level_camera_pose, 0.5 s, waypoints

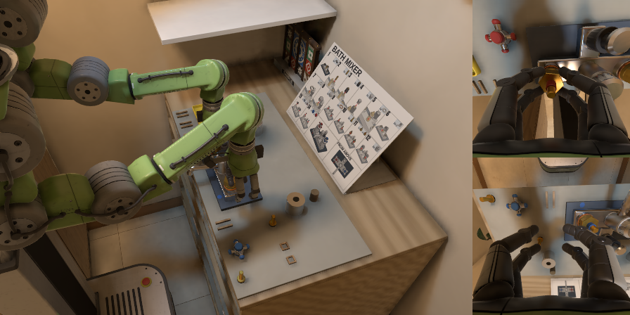R 12 744 607, 0 100 0, -32 0 95, 37, tips 18 -27 147, 18 26 147, -18 26 147, -18 -27 147. L -65 804 833, 0 100 0, 25 0 -97, 20, tips 19 18 146, 18 -18 146, -18 -19 146, -18 17 146. Base. Camera 896, 0 72 69, 100 0 0
R503686402500600500468500595037t500500500i500500500m500500500r500500500 L484701458500600500525500403020t500500500i500500500m500500500r500500500 B500500500

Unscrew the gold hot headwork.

Ri500501500 L484699459500600500504500400037t499507500i500491500m500492500r500509500
